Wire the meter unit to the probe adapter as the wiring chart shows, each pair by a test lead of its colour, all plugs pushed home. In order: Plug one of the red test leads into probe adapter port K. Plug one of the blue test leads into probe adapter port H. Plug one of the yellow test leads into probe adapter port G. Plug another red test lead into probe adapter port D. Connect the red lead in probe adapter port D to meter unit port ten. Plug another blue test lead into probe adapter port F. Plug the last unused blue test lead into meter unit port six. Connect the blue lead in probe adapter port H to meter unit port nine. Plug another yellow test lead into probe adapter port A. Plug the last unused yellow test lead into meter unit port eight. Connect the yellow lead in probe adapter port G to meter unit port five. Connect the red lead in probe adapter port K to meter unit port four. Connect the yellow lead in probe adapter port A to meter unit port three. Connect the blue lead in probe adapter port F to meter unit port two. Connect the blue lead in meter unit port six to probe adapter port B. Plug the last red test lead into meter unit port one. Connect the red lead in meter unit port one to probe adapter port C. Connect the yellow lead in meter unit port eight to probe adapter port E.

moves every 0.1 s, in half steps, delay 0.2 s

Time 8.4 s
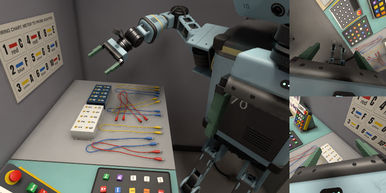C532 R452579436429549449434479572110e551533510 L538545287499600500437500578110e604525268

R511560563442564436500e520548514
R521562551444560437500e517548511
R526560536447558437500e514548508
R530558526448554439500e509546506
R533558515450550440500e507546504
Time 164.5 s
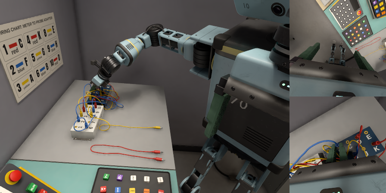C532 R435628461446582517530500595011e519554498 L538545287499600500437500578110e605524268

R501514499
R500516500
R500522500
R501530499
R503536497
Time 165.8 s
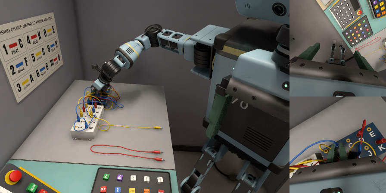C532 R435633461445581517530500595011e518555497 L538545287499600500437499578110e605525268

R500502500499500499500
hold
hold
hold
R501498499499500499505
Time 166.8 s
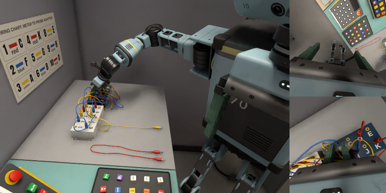C532 R438626459451586515529500596022e521553499 L538545287499600500437500578110e605524268

R560436441490496465500
R564452431489496462500
R565466424489498462500
R568480418489498462500
R569490414491496461500
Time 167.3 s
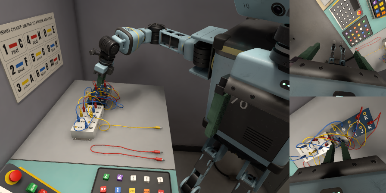C532 R453609445479598505527500596022e517553497 L538545287499600500437500578110e605524268

R571498410489498462500
R572506408491498463500
R572512408492498465500
R572518408491498466500e458510451
R571520410491498466500e461508451
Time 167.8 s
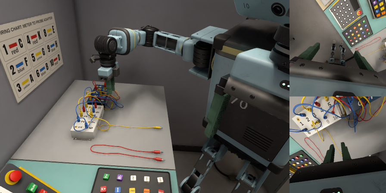C532 R472607422513599497524500597022e507556487 L538545287499600500437500578110e605524268

R568522410491498469500e464512451
R569528411494498469500e464518445
R568528413492498470500
R566532414491498469500
R565538418491498469500
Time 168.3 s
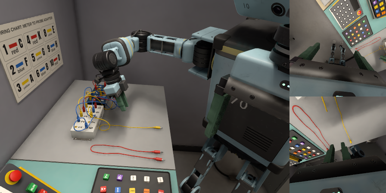C532 R491613398541591491522499597022e497560473 L538545287499600500437500578110e605524269

R564544420494498469500
R561550423494498469500
R555560428492498468500e485548432
R546568438491498466500
R530566460492498470500
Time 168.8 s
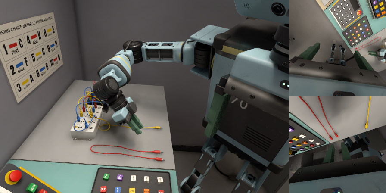C532 R508625376565574487520499598022e491571455 L538545287499600500437500578110e605524268

R518556478494498477500
R507534493496500487500
hold
R500500500500500500500
hold
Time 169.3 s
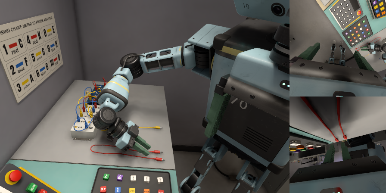C532 R514638368580559485518500598022e491581447 L538545287499600500437500578110e605524268

R504502499
R528506491500496500500
R552514484500494500500
R553524485500494500500
R539530491500496500500
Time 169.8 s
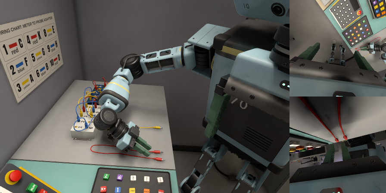C532 R518639367580559487516500599022e491582445 L538545287499600500437500578110e605524268

R521528495
R507520498
R500512500
hold
hold
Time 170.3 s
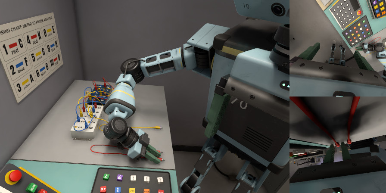C532 R525645365580558488514500599022e492585443 L538545287499600500437500578110e605524268

hold
R500504500501500501478
hold
hold
R500504503
hold
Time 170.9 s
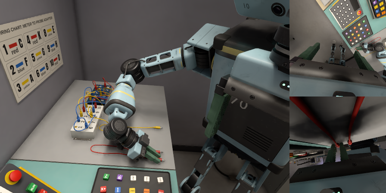C532 R525645365580559488514500599011e492586443 L538545287499600500437500578110e605524268

hold
R499480504503500508500
R494454506505502518500e486456517
R482428505503502528500
R472422509505502532500
R459424513506504537500
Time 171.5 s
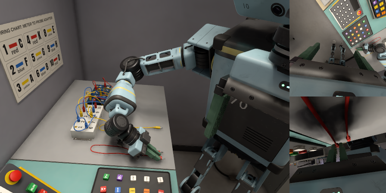C532 R523637366572568489515500599011e490578446 L538545287499600500437500578110e605524268

R448430516508504535500
R435438521508504535500
R425446522508502535500
R416452527508502535500
R409458528508504535500
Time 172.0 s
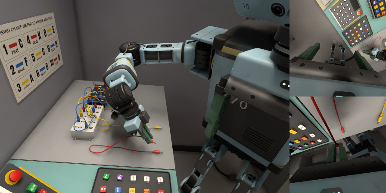C532 R510620370548587491519500598011e489564452 L538545287499600500437500578110e605525268

R403466531508504535500e503464517
R397472531508504535500
R393476533508504535500
R393482536508504535500
R392484534508502535500
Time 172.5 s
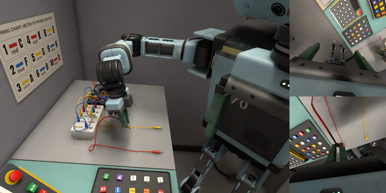C532 R485610378518598496522500598011e489556456 L538545287499600500437500578110e605524268

R392488534509502534500
R392494534509504534500
R389500534509504534500e501492504
R392506534509504537500e500494500
R396512533509504537500e500502500
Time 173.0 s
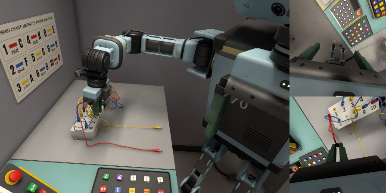C532 R456607387487599504525500597011e490554458 L538545287499600500437500578110e605524268

R407528530510502535500e499510496
R423544523510502535500
R451558514509502531500
R477568506506502525500
R497566500505502518500
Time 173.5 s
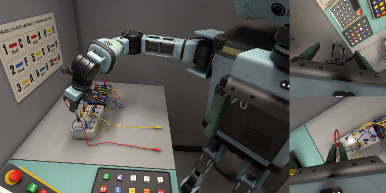C532 R431613395457589513529500596011e489557457 L538545287499600500437500578110e605524268

R507558498504500513500
R513540498503500508500
R518526498502500507500
R514514500
hold
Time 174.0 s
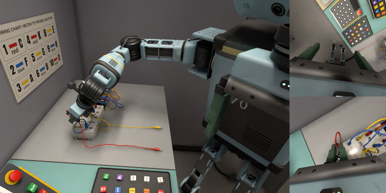C532 R431627395445582517530500595011e489562456 L538545287499600500437500578110e605524268

hold
hold
hold
hold
hold
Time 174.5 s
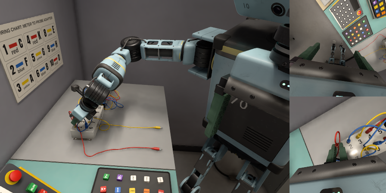C532 R433628396445581517530500596011e489563456 L538545287499600500437500578110e605524268

hold
R511498511
R519498521
R514502517
R504508507
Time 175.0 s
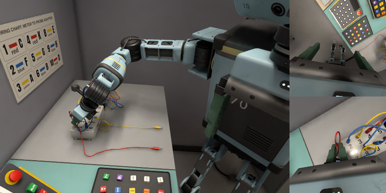C532 R434628397445581517529500596011e490562458 L538545287499600500437500578110e605524268

R493508490e494496483
R484506479
R480500472
R483500475
R488498483
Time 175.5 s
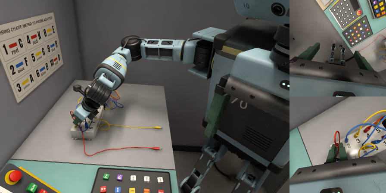C532 R433629395445582517530500596011e489562455 L538545287499600500437500578110e605524268

R499500496
R507498513
R515498522
R512498517
hold
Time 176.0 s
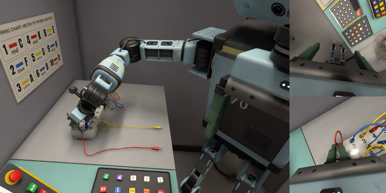C532 R432629394445581517530500596011e489562455 L538545287499600500437500578110e605524268

hold
hold
hold
R499490501500486500500
R499482501500472500500
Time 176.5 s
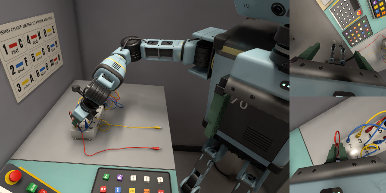C532 R433629396445581517530500596011e489562456 L538545287499600500437500578110e605524268

R499484501499466499500
R499490501499464499500
R499494501500464500500
R499496501500466500500
R499500501500466500500
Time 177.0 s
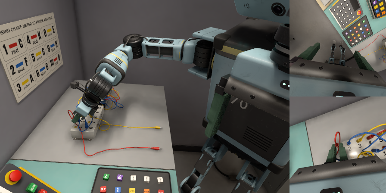C532 R433626396443582502503500600011e493561465 L538545287499600500437500578110e605524268

R499502501500464500500
R499504501500464500500
R499506501499466501500
R500512500500472500500
R500514500500478500500e504494510
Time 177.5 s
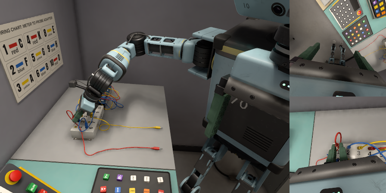C532 R433626396445582482468500595011e497560472 L538545287499600500437500578110e605524268

R500508500499488499500
hold
R500500500500500500500
hold
hold
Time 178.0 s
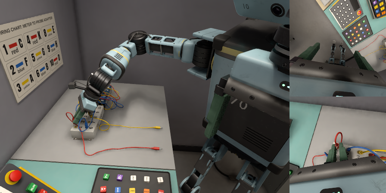C532 R433628396448582476459500591011e497559474 L538545287499600500437500578110e605524268

R501506501
R504510501501500499500
R503508494
R497504486
R495502482
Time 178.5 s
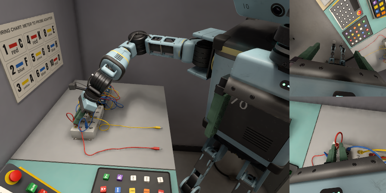C532 R433629396448582476458500591011e497560473 L538545287499600500437500578110e605525268

R494502483
hold
R500500500
R503500511
R506498520
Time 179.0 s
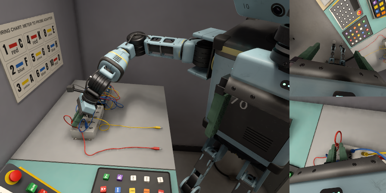C532 R432630393448582477458500591011e496560471 L538545287499600500437500578110e605525268

R506498517
hold
hold
hold
R500500500500516500500
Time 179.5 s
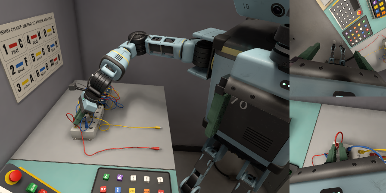C532 R433629396448582476459500591011e497560473 L538545287499600500437500578110e605525268

R500498500500530500500
R500498497500536500500
R499498499500538500500
R500498500500538500500
R500498500501538501500
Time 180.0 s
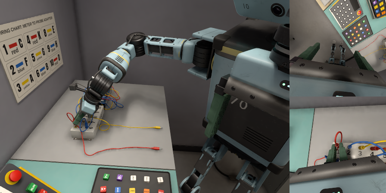C532 R433629396444582490482500598011e494561469 L538545287499600500437500578110e605525268

R500498500501538501500
R501500499500538500500e485498463
R500500500500538500500
R499498499500536500500
R501500499501536499500
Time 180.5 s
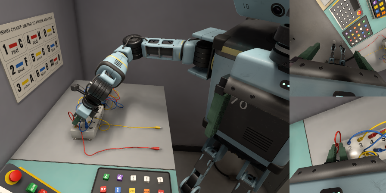C532 R433628396444582510518500598011e491561459 L538545287499600500437500578110e605524268

R501500499501538499500
R501500499500538500500
R501500499500536500500
R500500500500536500500
R500500500500538500500
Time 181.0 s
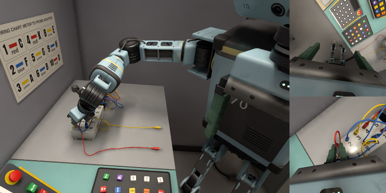C532 R433628395451582528550500587011e488563449 L538545287499600500437500578110e605525268

R500500500500538500500
R501500499501536499500e495500456
R500502500503536500500
R499500499501536501500
R501504499500532500500
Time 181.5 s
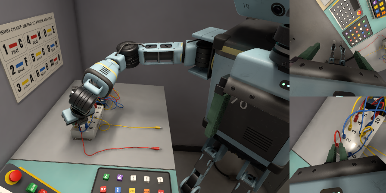C532 R433628395465582545579500562011e486564438 L538545287499600500437500578110e605524269

R500500500500524500500
R500500500500512500500
R500500500500504500500
hold
hold
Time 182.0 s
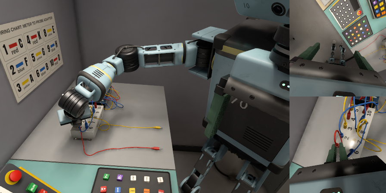C532 R433629395472582550587500549011e486566433 L538545287499600500437500578110e605524268

hold
R499500499
R499502499
R500506500
R499514501
R500522500
R500534500
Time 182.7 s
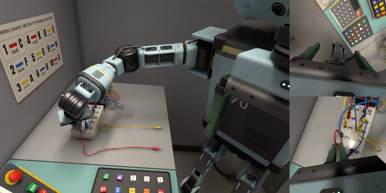C532 R433629395472582550587500549011e486566432 L538545287499600500437500578110e605524269

R501544499
R501546499
hold
hold
hold
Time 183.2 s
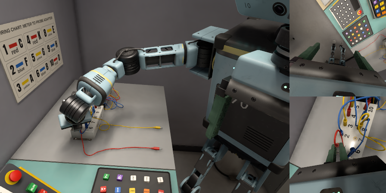C532 R433632395471581551587500549011e487568431 L538545287499600500437499578110e605525268

R499514501486500492500
R499506501477500486500
R499508501481498490500
R500510500493498496500
R500516500
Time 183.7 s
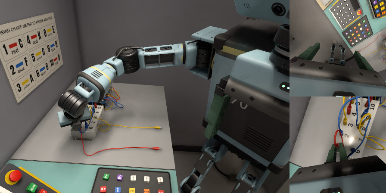C532 R433633395476587542587500549011e487568435 L538545287499600500437500578110e605524268

R499522501
R499524501
hold
hold
R500510500
R500502500499500499510e497492506
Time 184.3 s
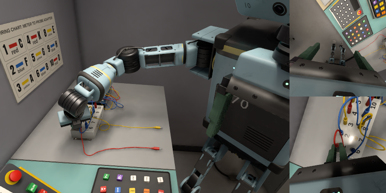C532 R433633395476587543587500549011e487568435 L539545287499600500437499578110e605524268

R500500500499500499505
hold
hold
R501500501
R500498500
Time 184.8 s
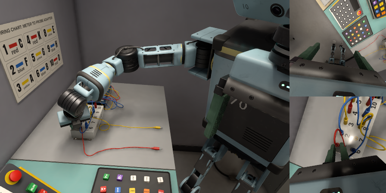C532 R433633395476588542587500549016e486567435 L538545287499600500437500578110e605524268

R500494500500500500484
R500494500
hold
hold
hold
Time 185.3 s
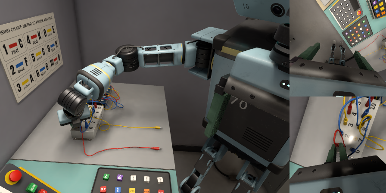C532 R433632395476588542587500549011e486567436 L538545287499600500437500578110e605524268

hold
R500504500
R500508500500498500500
R499518501500490500500
R500528503500482500500
R500528503
R500524503499494499500
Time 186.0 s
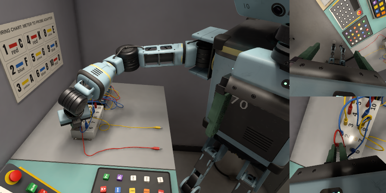C532 R433633395474587541585500553011e486567437 L538545287499600500437499578110e605524268

hold
hold
R499510501
R500504500500500497510
R500502500499500499506
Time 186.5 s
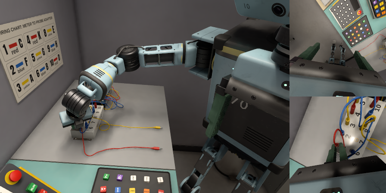C532 R433634395472587540582500557011e487567438 L538545287499600500437500578110e605525268

hold
hold
R503496500499498499505
R506474494496496496500
R511448486490492493500
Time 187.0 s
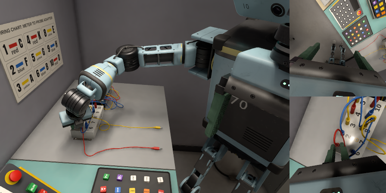C532 R433634395473588539582500557019e487567438 L538545287499600500437500578110e605524268

R524424478484488488500
R535412478478484482500e502460538
R545420479476482479500e505462541
R549436481477480478500
R555454484478480476500
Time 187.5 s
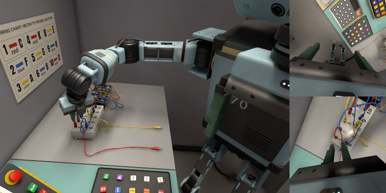C532 R440615390480596522575500566022e487559447 L538545287499600500437500578110e605524268

R559466485477480475500
R562476488477480475500
R563486489480480475500
R568496490481480473500
R571504490481480471500
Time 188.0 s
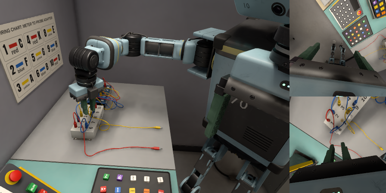C532 R456606386499600500561500579022e489557456 L538545287499600500437500578110e605524268

R572510492481482471500
R575514492483482472500
R578518494485480472500
R580522492485480469500
R580528492485480469500
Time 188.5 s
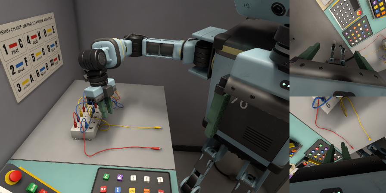C532 R476608384526596487546500589022e492561463 L538545287499600500437500578110e605524268

R580534492488480469500e504514507
R579538493488480469500
R578540492490480468500
R572548492491480469500
R566554492491480469500
